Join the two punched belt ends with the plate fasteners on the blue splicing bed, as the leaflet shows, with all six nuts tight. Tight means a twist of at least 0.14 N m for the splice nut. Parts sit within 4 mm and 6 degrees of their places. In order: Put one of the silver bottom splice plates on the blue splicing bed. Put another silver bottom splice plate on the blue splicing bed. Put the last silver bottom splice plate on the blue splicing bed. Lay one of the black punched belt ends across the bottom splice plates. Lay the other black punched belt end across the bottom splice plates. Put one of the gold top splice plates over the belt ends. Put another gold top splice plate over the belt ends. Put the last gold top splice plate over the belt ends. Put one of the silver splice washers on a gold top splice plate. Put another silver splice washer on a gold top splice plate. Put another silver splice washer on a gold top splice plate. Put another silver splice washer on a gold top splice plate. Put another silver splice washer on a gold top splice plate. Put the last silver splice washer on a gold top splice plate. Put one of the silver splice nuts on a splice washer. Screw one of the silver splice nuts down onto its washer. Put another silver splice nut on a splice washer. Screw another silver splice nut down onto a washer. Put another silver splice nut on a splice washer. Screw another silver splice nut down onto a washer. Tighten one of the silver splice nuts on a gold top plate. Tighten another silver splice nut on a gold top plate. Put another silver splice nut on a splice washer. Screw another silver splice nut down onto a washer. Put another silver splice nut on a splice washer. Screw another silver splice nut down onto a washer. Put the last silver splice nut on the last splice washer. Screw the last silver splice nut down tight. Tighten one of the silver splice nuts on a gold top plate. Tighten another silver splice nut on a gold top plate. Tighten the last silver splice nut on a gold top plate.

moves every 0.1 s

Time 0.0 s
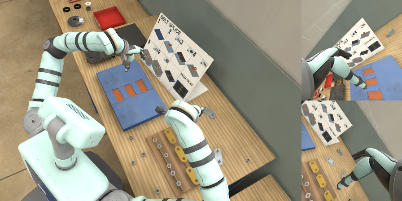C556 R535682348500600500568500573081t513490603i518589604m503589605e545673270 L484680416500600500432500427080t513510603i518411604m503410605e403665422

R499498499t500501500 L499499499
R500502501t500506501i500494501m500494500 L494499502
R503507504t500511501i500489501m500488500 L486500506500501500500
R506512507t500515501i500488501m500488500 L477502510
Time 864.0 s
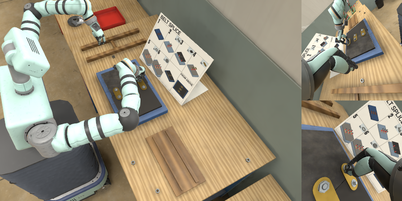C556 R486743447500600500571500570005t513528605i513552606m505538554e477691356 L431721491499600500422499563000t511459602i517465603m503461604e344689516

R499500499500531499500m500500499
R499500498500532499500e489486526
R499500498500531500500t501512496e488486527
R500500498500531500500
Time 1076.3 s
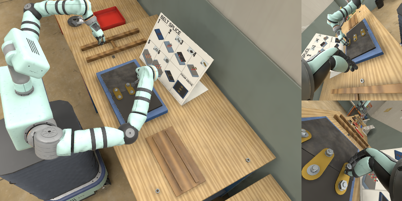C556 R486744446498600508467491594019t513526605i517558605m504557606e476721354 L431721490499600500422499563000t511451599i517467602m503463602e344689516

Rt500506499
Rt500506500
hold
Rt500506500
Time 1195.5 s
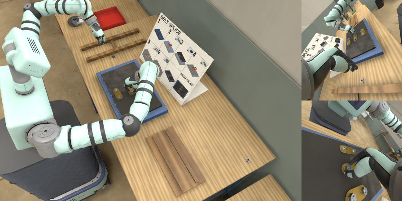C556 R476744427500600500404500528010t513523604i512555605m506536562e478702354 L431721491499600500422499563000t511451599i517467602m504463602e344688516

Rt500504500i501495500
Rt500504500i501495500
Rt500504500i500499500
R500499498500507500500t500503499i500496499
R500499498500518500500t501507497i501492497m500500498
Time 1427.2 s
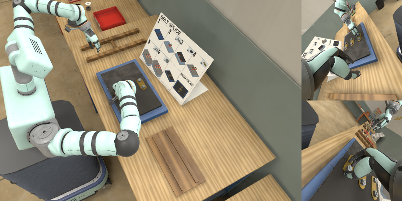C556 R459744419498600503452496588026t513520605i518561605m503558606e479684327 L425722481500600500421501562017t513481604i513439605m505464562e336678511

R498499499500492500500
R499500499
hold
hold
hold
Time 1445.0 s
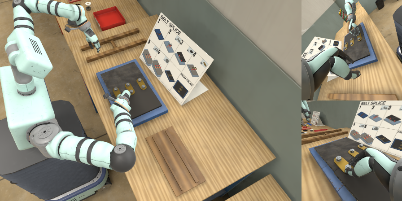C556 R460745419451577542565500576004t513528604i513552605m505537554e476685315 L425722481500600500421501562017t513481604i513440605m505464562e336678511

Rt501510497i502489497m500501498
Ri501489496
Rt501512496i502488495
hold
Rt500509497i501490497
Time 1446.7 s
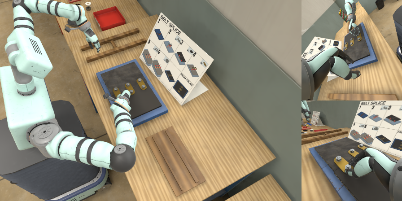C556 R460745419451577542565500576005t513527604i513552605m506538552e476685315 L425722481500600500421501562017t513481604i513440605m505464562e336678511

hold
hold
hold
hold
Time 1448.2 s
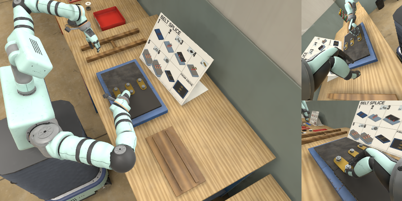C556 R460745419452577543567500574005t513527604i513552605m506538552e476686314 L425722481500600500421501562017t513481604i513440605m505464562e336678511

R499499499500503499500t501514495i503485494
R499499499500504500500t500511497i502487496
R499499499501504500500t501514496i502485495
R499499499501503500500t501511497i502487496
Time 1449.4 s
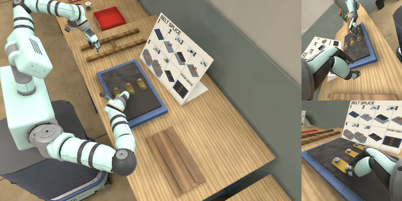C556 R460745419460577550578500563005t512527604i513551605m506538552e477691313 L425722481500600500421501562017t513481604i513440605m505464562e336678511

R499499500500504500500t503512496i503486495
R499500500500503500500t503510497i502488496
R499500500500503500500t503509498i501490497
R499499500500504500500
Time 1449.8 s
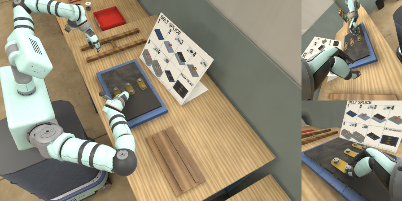C556 R460745419462577551581501559005t512527604i514552605m506538552e477692314 L425722480500600500421501562017t513481604i513440605m505464562e336678511

R498499500500503499500i501490496
R499500500501502499500
R499500500
hold
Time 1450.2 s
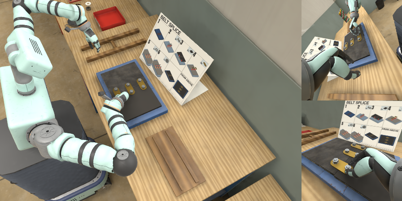C556 R460745419464577553582500557006t512527604i514552605m506538552e477693314 L425722480500600500421501562017t513481604i513440605m505464562e336678511

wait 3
Rt504512497i502487496
Rt504512496
Rt503510497i501489496
hold
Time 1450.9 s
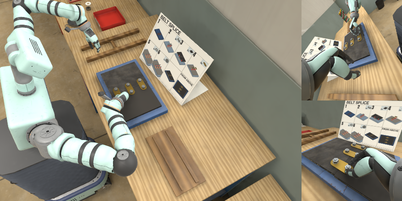C556 R460745419464577553582500557005t512527604i513552605m506538552e477693314 L425722480500600500421501562017t513481604i513440605m505464562e336678511

hold
Rt504512496i502487495
Rt504515495i502484494
Rt505517494i503482493
Rt504519493i503480491
Rt505521492i504478490
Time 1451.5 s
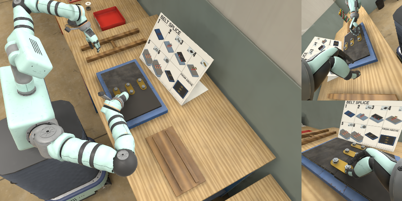C556 R460745419464577553582500557004t512528604i518551605m505538553e477693314 L425722480500600500421501562017t513481604i513440605m505464562e336678511

Rt504519493i501480491
Rt503522491
Ri502483492
R501502498499502501500i503483492
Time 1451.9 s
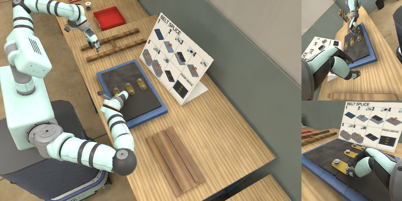C556 R460744420464577554583499556002t508528604i514547603m505538553e477693314 L425722481501600500421501562017t513481604i513440605m505464562e336678511

R500503498499503501500
R500503499499504500500
R500503499499504500500
R499504499499504501500
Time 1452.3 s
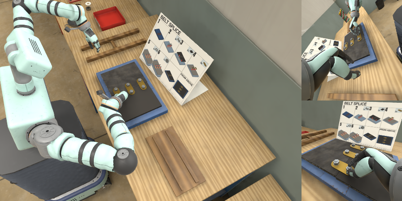C556 R460744420467577555585499552002t507528603i514547604m505538553e478694315 L425722481501600500421501562017t513481604i513440605m505463562e336678511

R499504499499504501500
R500504499499504501500
R500504499499504500500e502501505
R500503500500504500500e502501506
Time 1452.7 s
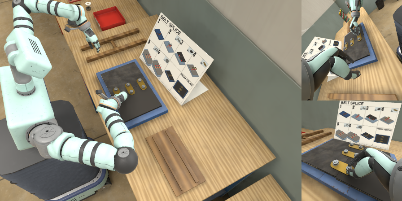C556 R459744419470577557588499547001t507529603i515548604m506538552e478694316 L425722481501600500421501562017t513481604i513439605m506464562e337677511

R500503500500503501500
R500503500499502501500
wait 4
R500502500t506515495i502488495
Rt501504499i500496499
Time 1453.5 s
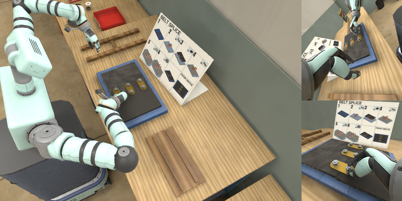C556 R459744419471577557589500545001t508529603i515548604m506538552e478694317 L425722480500600500421501562017t513481604i513439605m506464562e337678511

R500501500t500499500i500501500
Rt499498500i499502500m501500500
R500501500t500498500i500503500
Rt500497500i499504500
Rt501492500i499509501m500499502
Rt503490501i498513502m499499505
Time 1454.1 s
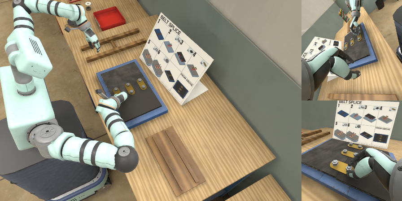C556 R460744419471577557589500545004t507527603i515548603m507538553e478693317 L425722481500600500421501562017t513481604i513439605m506464562e336678511

Rt505491501i497515502
Rt504496501i498508501m499500505
R499498499500499499500t502500501i499500501m500500505
R498497499495497495500i500497500
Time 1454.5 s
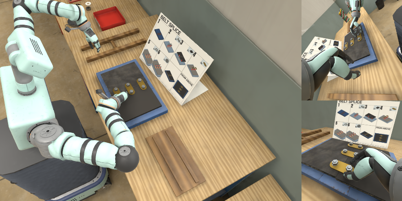C556 R460745420471577557589500546020t512518604i512563605m505537559e478694317 L425722481500600500421501562017t513481604i513439605m505464562e336678511

R498496500491494492500m500500503
R499496501489493491500
R499496501488493490500t501501500
R498496501488493490500
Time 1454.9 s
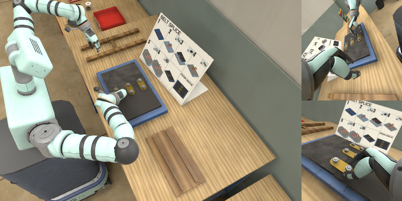C556 R460744420476587543585496553017t512519605i513560605m506537562e479687323 L425722481500600500421501562017t513481604i513439605m505464562e336678511

R498497500488493490500
R498497500489493490500
R498497501489492490500
R498498501488493490500
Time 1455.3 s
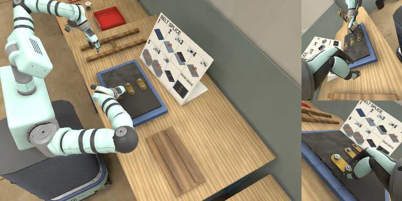C556 R459744420488597523576494565017t513519605i513560605m505537562e478680330 L425722481500600500421501562017t513481604i513439605m505464562e336678511

R498498500488493490500
R498499500488493490500e496485519
R498499500489493491500e495486519
R499499500494496494500
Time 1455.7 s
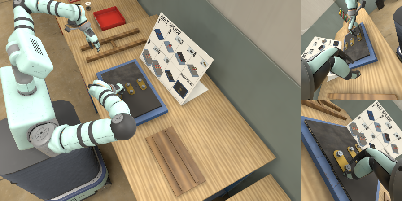C556 R459744419500600506569495572017t513519605i513560605m505537562e476674339 L425722481500600500421501562017t513481604i513439605m505464562e336679511

R500500499498499498500
hold
hold
hold
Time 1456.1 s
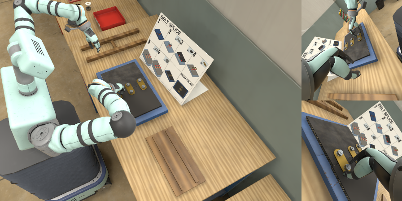C556 R459744419503600503567496574017t513519605i513560605m505537562e476673340 L425722481501600500421501562017t513481604i513439605m505464562e336679511

hold
hold
R499499500
R499500500
hold
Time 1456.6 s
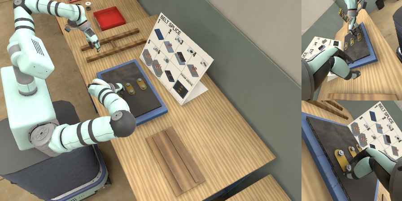C556 R459744420503600503567496574017t513519605i513560605m505537562e476673340 L425722481500600500421501562017t513481604i513439605m505464562e336679511

R500500499
hold
hold
hold
Rt500505500i500496500
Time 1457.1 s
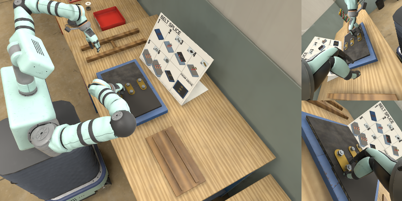C556 R459745420503600503567496574016t513519605i513560605m505537562e476674340 L425722481500600500421501562017t513481604i513439605m505464562e336679511

hold
Rt500505500i500496500
Rt500505500i500496500
Rt500505500i500496500
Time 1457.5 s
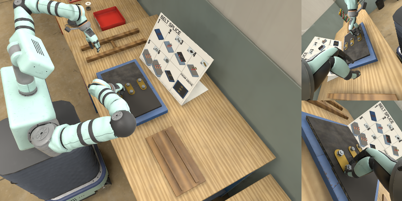C556 R459745420503600503567496574008t513525605i513555605m506537562e476674340 L425722481500600500421501562017t513481604i513439605m505464562e336679511

Rt500505500i500496500
Rt500499500i500496500
Rt500504499i500497499
Rt501512496i502490497m500500498
Rt502520493i503484494m500500497
Rt502521492i503482493
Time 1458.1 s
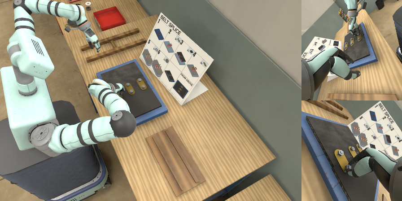C556 R459745420503600503567496574005t513527604i514552605m506537561e476673340 L425722481500600500421501562017t513481604i513439605m505464562e336679511

Rt502521492i502482492m500500497
hold
Rm500500497
Ri503482493m499500497
hold
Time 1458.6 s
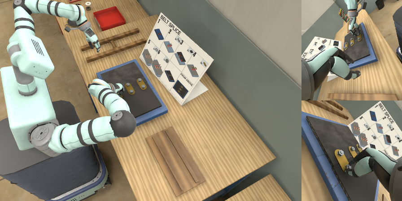C556 R459745420503600503567496574004t513528604i513552605m506537557e476674340 L425722481500600500421501562017t513481604i513439605m505464562e336679511

Rm499500497
R500499499501501500500
R500499499501503500500
R500499499500504500500m500501500
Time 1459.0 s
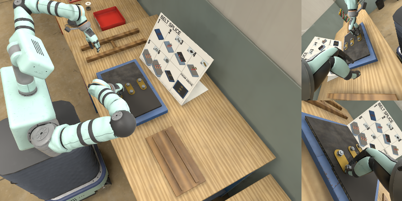C556 R459745420503600503568496573004t513528604i513552605m506536553e476673341 L425722481501600500421501562017t513481604i513439605m505464562e336679511

R499499499500504500500
R499499498500504499500
R500500498500505499500
R500500499500505500500
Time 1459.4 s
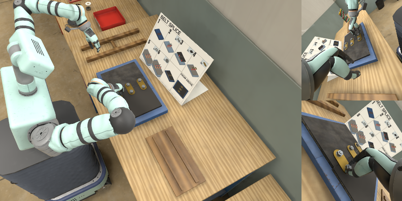C556 R459745420504600503573495568004t512528604i513552605m506537553e475672343 L425722481500600500421501562017t513481604i513439605m505464562e336679511

R500499499500505500500
R500499499500505500500
R500499499500504500500
R500499499500504500500t506520493m499501500
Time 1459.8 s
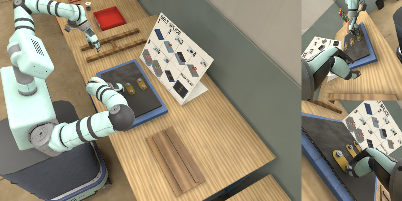C556 R459745420503600502578496563004t510528604i513552605m506537553e475671345 L425722481500600500421501562017t513481604i513439605m505464562e336679511

R500499498500505500500
R500499498500504500500
hold
hold
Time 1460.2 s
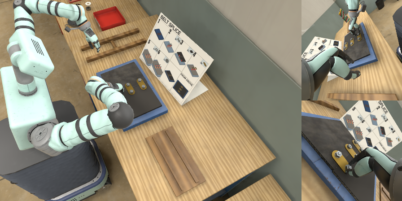C556 R459745420503600502581496559004t510528604i513552605m506538552e474670347 L425722481500600500421501562017t513481604i513439605m505464562e336679511

hold
hold
Rt507520492
hold
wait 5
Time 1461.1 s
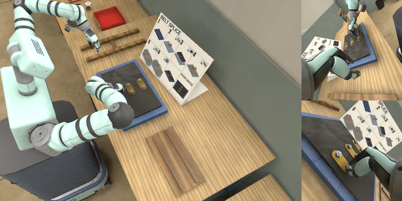C556 R459745420503600502581496559004t511528604i513552605m505538552e474670347 L425722481500600500421501562017t513481604i513439605m505464562e336679511

Rt508520492i503482493
hold
hold
hold
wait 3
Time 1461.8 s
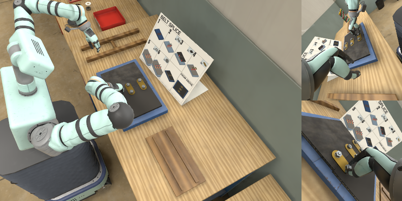C556 R459745420503600502581496559004t511528604i513552605m505538552e474670347 L425722481500600500421501562017t513481604i513439605m505464562e336679511

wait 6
Rt508521492
hold
hold
hold
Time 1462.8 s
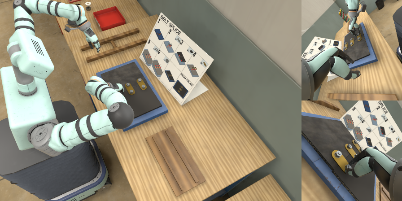C556 R459745420503600502581496559004t512528604i513552605m505538552e474670347 L425722481500600500421501562017t513481604i513439605m505464562e336679511

hold
hold
hold
R500499499501502500500
hold
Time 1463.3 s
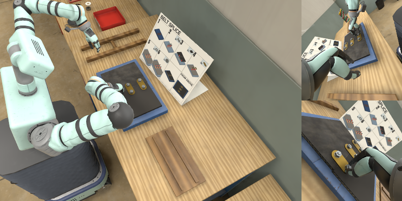C556 R459745420503600502581496558005t512528604i513552605m505538552e474670347 L425722481501600500421501562017t513481604i513439605m505464562e336679511

R500499500500502499500
R500500499500502499500
R500500499500502500500
R500500499500502500500
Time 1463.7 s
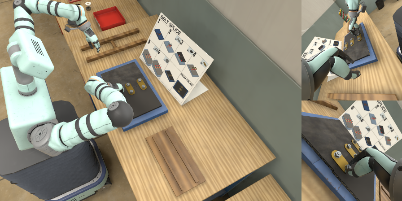C556 R459745420504600502582496556005t512528604i513552605m505538552e474670348 L425722481501600500421501562017t513481604i513439605m505464562e336679511

R500500499500503500500
hold
R500500499501502500500
R500500499501502500500
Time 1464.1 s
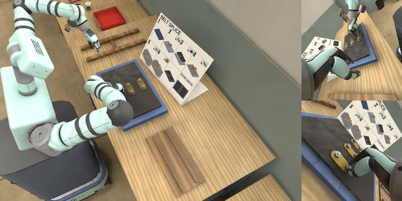C556 R459745420504600502584496554005t512528604i513552605m505538552e474669348 L425722481500600500421501562017t513481604i513439605m505464562e336679511

R500500499500502500500
R500500499500502500500
R499500499500502500500
R500500499500502499500
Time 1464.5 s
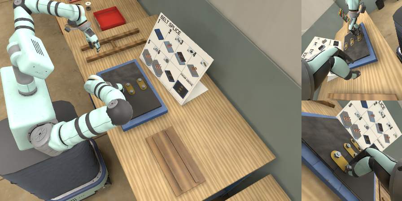C556 R459745420504600502585496552005t512528604i513552605m505538552e473669349 L425722481500600500421501562017t513481604i513439605m505464562e336679511

R500500499500503499500
Rt509521491i503483493
hold
hold
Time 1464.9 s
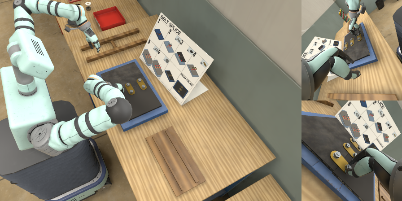C556 R459745420504600502586496550005t513528604i513552605m505538553e473668350 L425722481500600500421501562017t513481604i513439605m505464562e336679511

hold
hold
hold
hold
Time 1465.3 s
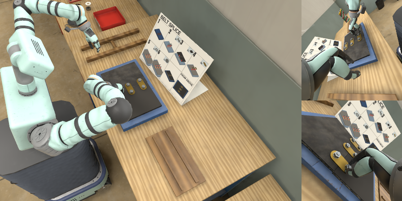C556 R459745420504600502586496550005t513528604i513552605m505538553e473668350 L425722481501600500421501562017t513481604i513439605m505464562e336679511

hold
hold
hold
hold
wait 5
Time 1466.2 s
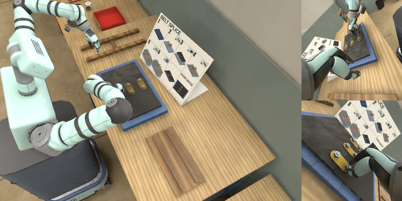C556 R459745420504600502586496550005t513528604i513552605m505538553e473668350 L425722481501600500421501562017t513481604i513439605m505464562e336679511

hold
hold
hold
hold
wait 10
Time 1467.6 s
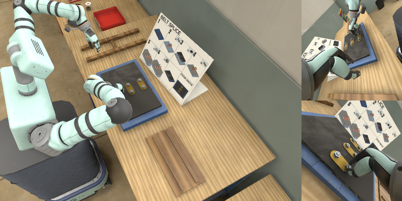C556 R459745420504600502586496550005t514528604i513552605m505538553e473668350 L425722481501600500421501562017t513481604i513439605m505464562e336679511

hold
hold
Rt507520492i503482493
hold
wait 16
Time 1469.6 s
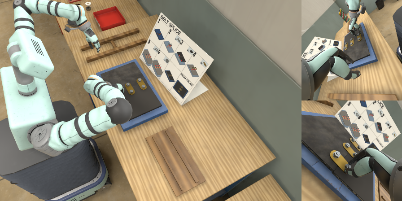C556 R459745420504600502586496550005t514528604i515552605m505538553e473668350 L425722481500600500421501562017t513481604i513439605m505464562e336679511

hold
hold
hold
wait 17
R500500500500501500500
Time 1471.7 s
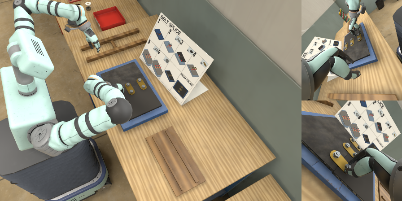C556 R459745420504600502586496550005t514528604i515552605m505538553e473668350 L425722481500600500421501562017t513481604i513439605m505464562e336679511

R500500500500502500500
R499500500501502500500
R499500499501502500500
R500500499500502500500
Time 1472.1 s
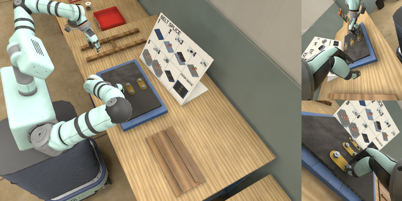C556 R459745420504600502588495548005t514528604i515552605m505538553e472668351 L425722481500600500421501562017t513481604i513439605m505464562e336679511

R499500500500502500500
R499500500500502500500
R500500499500502500500
R499500499500502500500t508520492i501481492
